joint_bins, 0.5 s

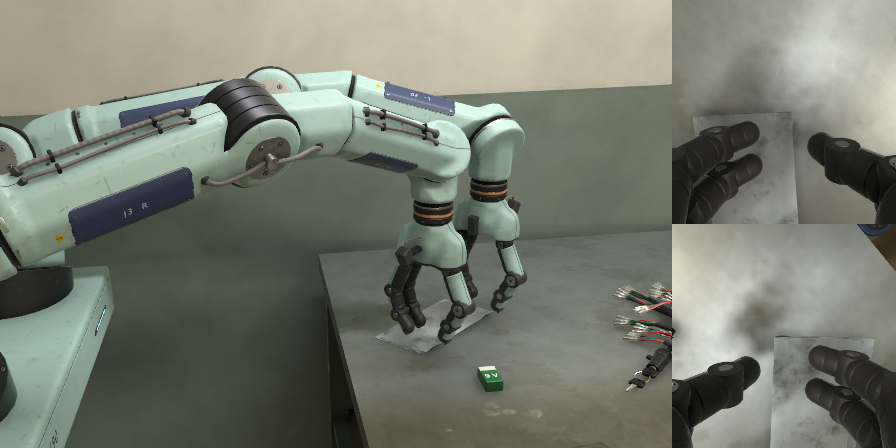R joints -26 80 8 43 -49 82 -113, 685 153 45, -2 2 -100, -64 76 3, 39, tips 0 -32 177, 15 30 178, -15 30 178. L joints 1 73 -1 34 -47 88 109, 800 249 45, -2 2 -100, 64 -77 -3, 39, tips 0 31 177, 15 -30 178, -15 -30 178. Torso joints 493. Camera 424 -954 606, 10 94 -32, 99 -11 -3

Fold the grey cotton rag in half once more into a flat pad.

118 122 129 134 129 131 136 65 128 128 128 128 128 128 128 128 128 133 101 131 168 130 111 137 65 128 128 128 128 128 128 128 128 128 128
